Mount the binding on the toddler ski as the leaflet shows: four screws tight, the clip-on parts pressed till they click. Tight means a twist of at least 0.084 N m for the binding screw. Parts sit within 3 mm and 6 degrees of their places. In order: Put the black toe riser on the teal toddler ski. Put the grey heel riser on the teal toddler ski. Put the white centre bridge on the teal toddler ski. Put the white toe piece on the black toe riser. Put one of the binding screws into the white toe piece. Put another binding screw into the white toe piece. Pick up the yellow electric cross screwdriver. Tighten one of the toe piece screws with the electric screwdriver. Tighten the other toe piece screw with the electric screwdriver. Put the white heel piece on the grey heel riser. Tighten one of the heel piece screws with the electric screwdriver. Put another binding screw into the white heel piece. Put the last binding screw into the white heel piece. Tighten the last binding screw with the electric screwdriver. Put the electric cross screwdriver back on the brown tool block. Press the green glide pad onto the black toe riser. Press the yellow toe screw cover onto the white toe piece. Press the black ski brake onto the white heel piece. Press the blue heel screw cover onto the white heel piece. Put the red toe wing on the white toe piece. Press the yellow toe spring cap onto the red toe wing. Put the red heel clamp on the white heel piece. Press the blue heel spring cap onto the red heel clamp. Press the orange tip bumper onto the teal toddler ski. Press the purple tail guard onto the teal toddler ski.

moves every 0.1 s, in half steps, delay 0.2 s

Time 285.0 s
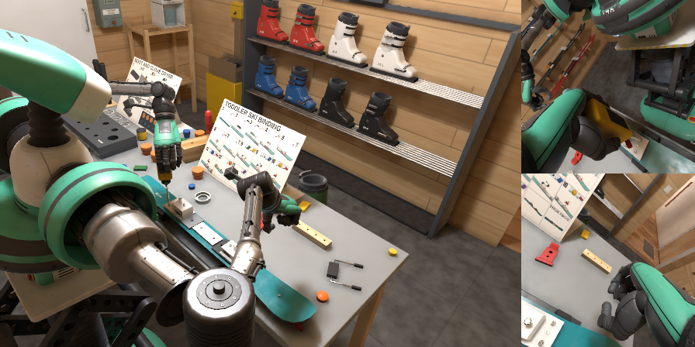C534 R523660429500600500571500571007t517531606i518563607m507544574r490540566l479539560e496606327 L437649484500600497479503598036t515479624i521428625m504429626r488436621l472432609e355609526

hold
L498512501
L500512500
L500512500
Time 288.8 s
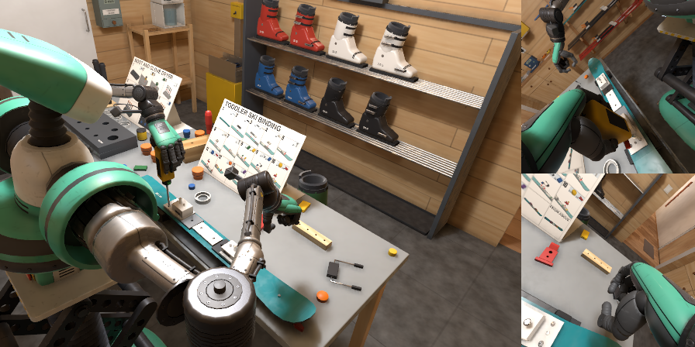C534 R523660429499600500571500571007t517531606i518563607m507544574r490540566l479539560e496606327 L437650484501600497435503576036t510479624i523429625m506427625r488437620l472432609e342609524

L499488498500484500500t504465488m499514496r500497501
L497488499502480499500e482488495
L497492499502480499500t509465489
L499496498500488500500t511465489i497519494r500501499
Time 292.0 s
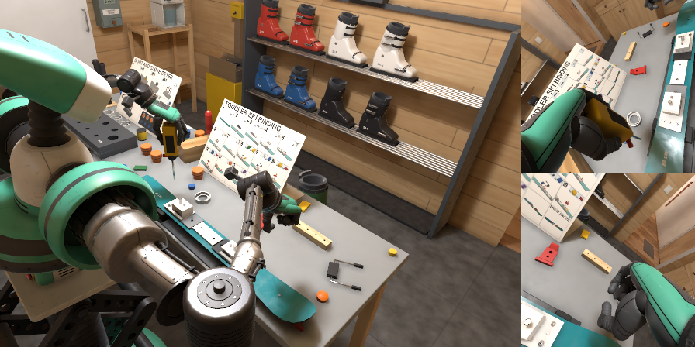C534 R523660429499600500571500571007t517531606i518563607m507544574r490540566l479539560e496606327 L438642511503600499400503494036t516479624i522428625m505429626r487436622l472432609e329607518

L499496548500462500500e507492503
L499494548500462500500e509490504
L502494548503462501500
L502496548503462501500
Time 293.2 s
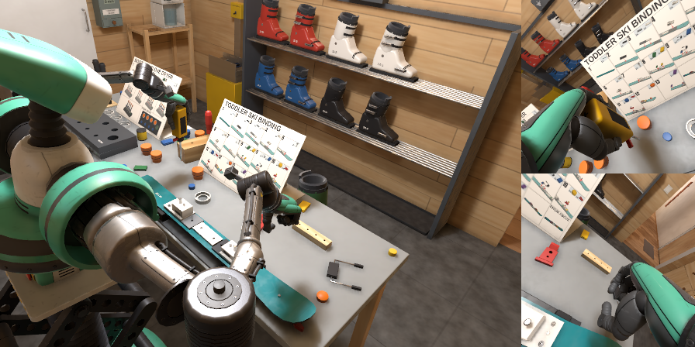C534 R523660429500600500571500571007t517531606i518563607m507544574r490540566l479539560e496606327 L438641542502600502438502422036t516479624i522428625m505429626r488437620l472432609e337605522

L501494547500462500500e529488508
L501496547503462501500
L499496548503462501500t503463487
L501496547500462500500
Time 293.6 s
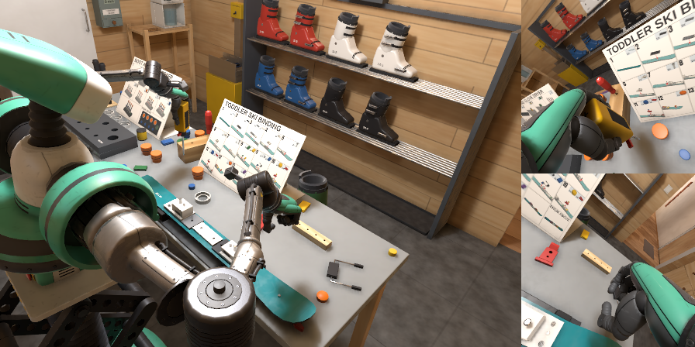C534 R523660429500600500571500571007t517531606i518563607m507544574r490540566l479539560e496606327 L439641552502600502462502408036t516479624i522428625m504429626r488437620l472432609e344604524

L502496548500462500500
L502496548501462502500
L501496547501462502500
L501494547502462499500
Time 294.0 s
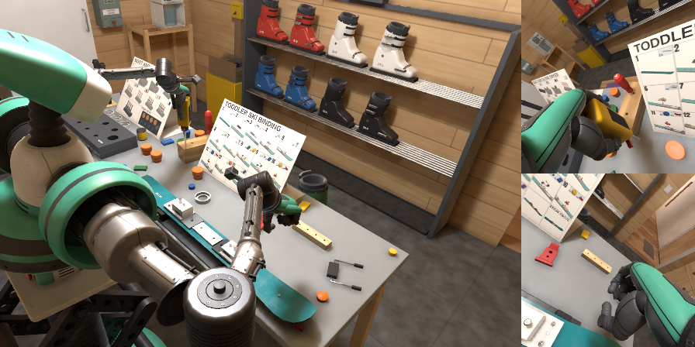C534 R523661429499600500571500571007t517531606i518563607m507544574r490540566l479539560e496606327 L439641563501600502489503401036t516479624i522428625m504429626r488437620l472432609e352602525

L501494547502462499500
L501494549502462499500e549492499
L499496548501462502500e552488496
L501494547501464502500
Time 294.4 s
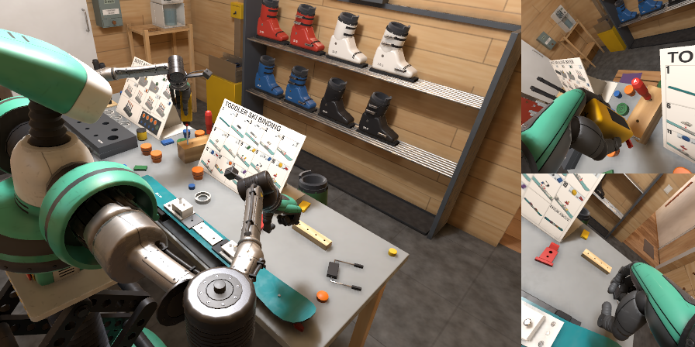C534 R523660429500600500571500571007t517531606i518563607m507544574r490540566l479539560e496606327 L439640573500600503517503401036t516479624i522428625m504429626r488437620l472432609e361602526

L502494544502466499500
L501502535502470499500
L500512522503480501500
L499516510501490502500
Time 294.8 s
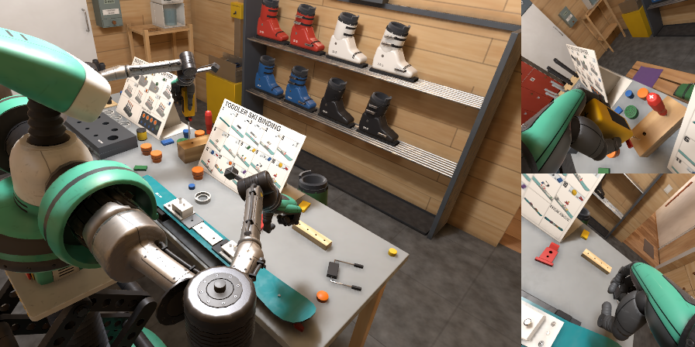C534 R523661429499600500571500571007t517531606i518563607m507544574r490540566l479539560e496606327 L440640583499600502542503409036t516479624i522428625m504429626r488438620l472432609e373600525

L498510504
L498500501
hold
hold
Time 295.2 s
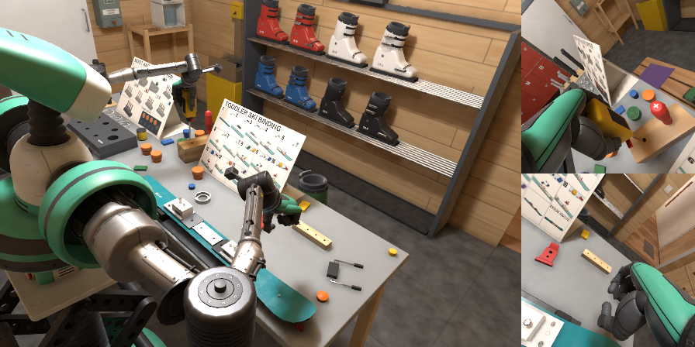C534 R523661429499600500571500571007t517531606i518563607m507544574r490540566l479539560e496606327 L440643587498600502551503414036t516479624i522428625m504429626r488438620l472432609e378602524

hold
hold
L502496499
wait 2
L499496498
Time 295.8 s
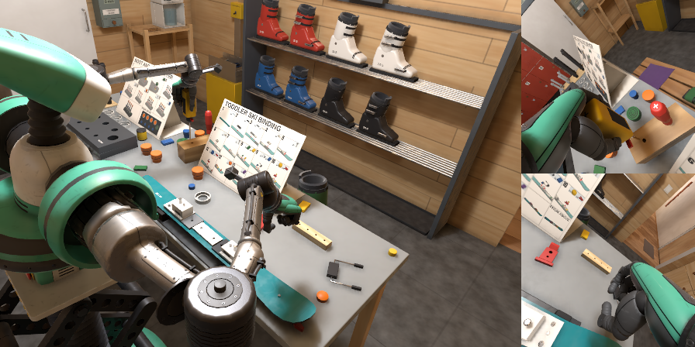C534 R523661429499600500571500571007t517531606i518563607m507544574r490540566l479539560e496606327 L440643587498600503551503414036t516479624i522428625m504429626r488438620l472432609e378602524

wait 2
L502500499501500497500
L503504498501498497500
L503508498501498497500t502463487i498523492r500501500
L503508498502498499500
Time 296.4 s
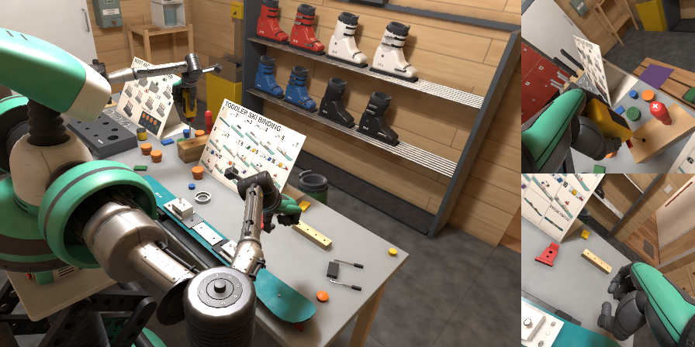C534 R523661429499600500571500571007t517531606i518563607m507544574r490540566l479539560e496606327 L440643587499600503551503414036t516479624i522428625m504429626r488438620l472432609e378602524

L501508497502498499500
L501508497502498499500
L499508498
L500508500
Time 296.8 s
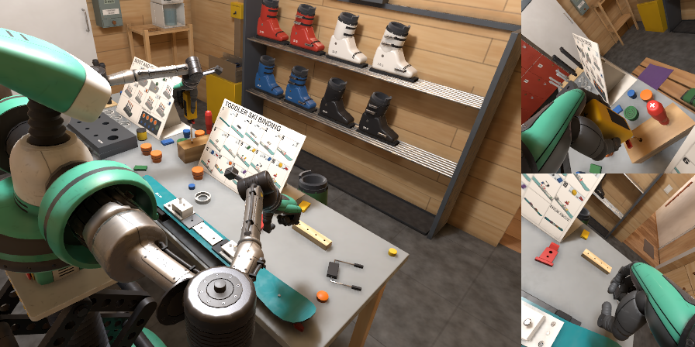C534 R523661429499600500571500571007t517531606i518563607m507544574r490540566l479539560e496606327 L441646586500600504552503415036t515479624i522429625m504429626r488438620l472432609e378603524

L500508500
L499510498
L499510498
hold
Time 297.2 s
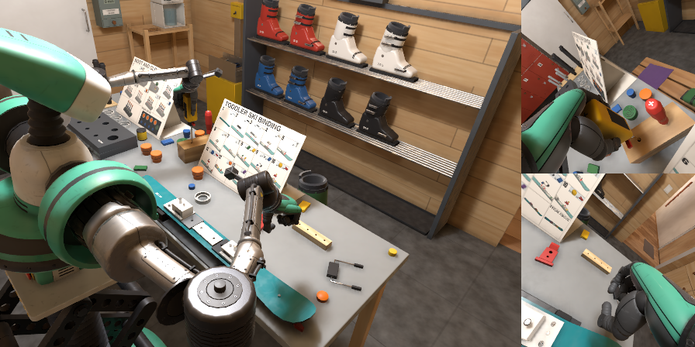C534 R523661429499600500571500571007t517531606i518563607m507544574r490540566l479539560e496606327 L441648587500600504553503415036t515479624i522429625m504429626r488438620l472432609e378604524

hold
hold
L499510498
L499524498
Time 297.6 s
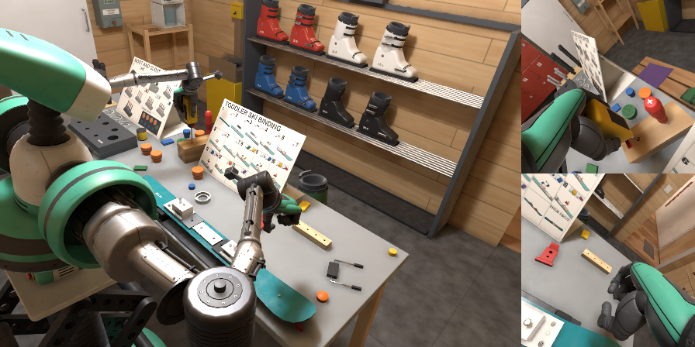C534 R523661429499600500571500571007t517531606i518563607m507544574r490540566l479539560e496606327 L441650587500600504553503415036t515479624i522429625m504429626r488438620l472432609e378605524

L499534498
L500534500
L500530500
L499524498
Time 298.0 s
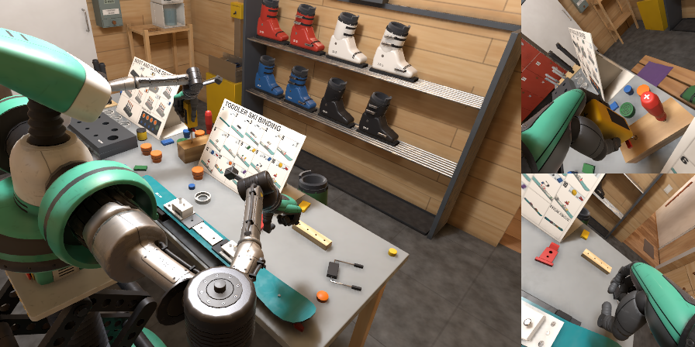C534 R523661429499600500571500571007t517531606i518563607m507544574r490540566l479539560e496606327 L441655586500600504553503415036t515479624i522429625m504429626r488438620l472432609e377607525

L499514498
Lt505463487m501512495r500500501
hold
hold
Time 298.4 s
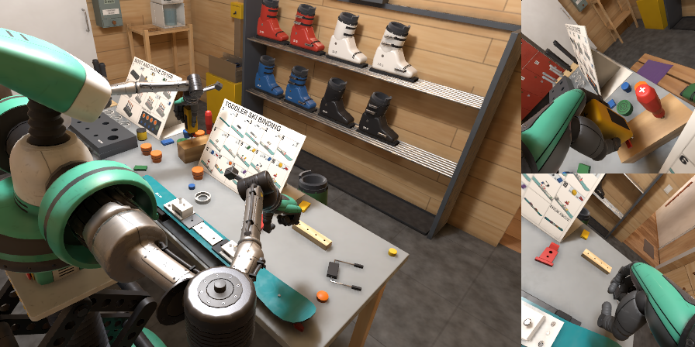C534 R523661429499600500571500571007t517531606i518563607m507544574r490540566l479539560e496606327 L441660586500600504553503415036t515479624i522429625m504429626r488438621l472432609e377609525

Lm500512496r500497501
L499500498
L499502498e498494501
L499504498r500500499
L500504500
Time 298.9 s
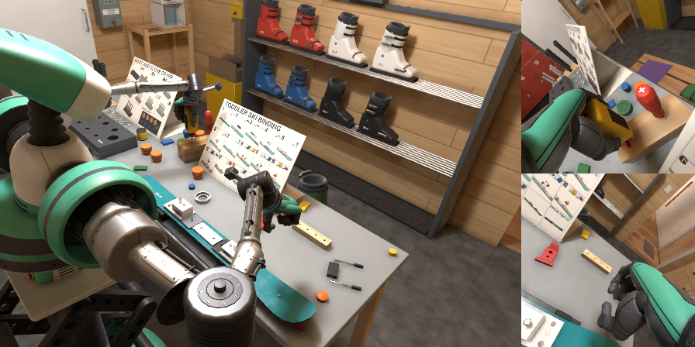C534 R523661429499600500571500571007t517531606i518563607m507544574r490540566l479539560e496606327 L441660586500600504553503415036t515479624i522429625m505429625r488436622l472432609e377610525

L500504500r500502499
L499504498r500504499
L499504498
Lr500501500
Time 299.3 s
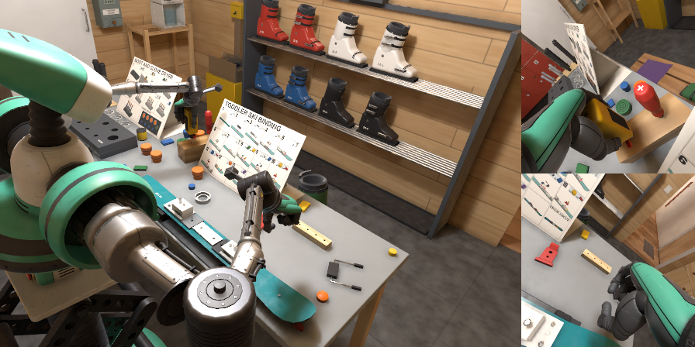C534 R523660429500600500571500571007t517531606i518563607m507544574r490540566l479539560e496606327 L441662586500600504553503415036t515479624i522429625m505429625r488436621l472432609e378609525

Lr500496501
L500498500
hold
Lr500504499
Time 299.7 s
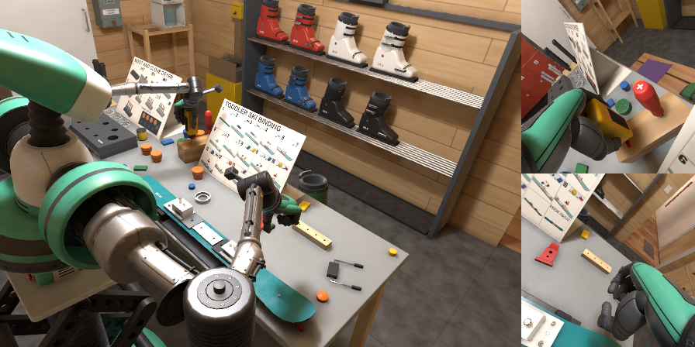C534 R523660429499600500571500571007t517531606i518563607m507544574r490540566l479539560e496606327 L441663586500600504553503415036t515479624i522429625m505429625r488437621l472432609e378610525

hold
hold
Lr500498500
Lt502479495i499513497m500507498r500498500
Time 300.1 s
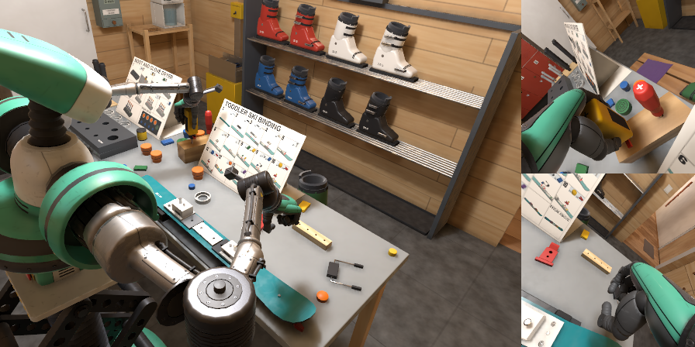C534 R523661429499600500571500571007t517531606i518563607m507544574r490540566l479539560e496606327 L441663586500600504553503415036t515479624i522429625m505429625r488438621l472432609e378610525

Lt500498500i500501500m500501500r500499500
Lt500501500i500499500m500499500l500499500
Lt500501500i500499500m500498500r500499500l500498500
L499500498t500501500i500498500m500498500r500498500l500497500
Lt500502500i500498500m500498500r500497500l500496500
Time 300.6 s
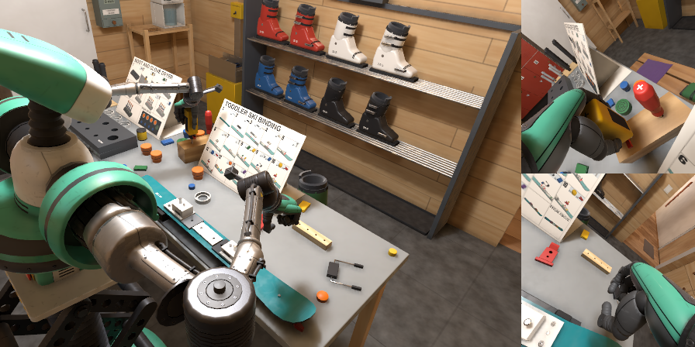C534 R523660429499600500571500571007t517531606i518563607m507544574r490540566l479539560e496606327 L441662586500600504553503415040t515482625i522426625m505427626r488437621l472432609e378610525

Lt500508499i500492500m500493500r500488501l500489500
Lt500511500i499488500m500488500r500485501l501485500
Lt500513500i499484500m499485500r500479501l500482499
Lt500508500i499491500m499490500
Li500497500r500489500
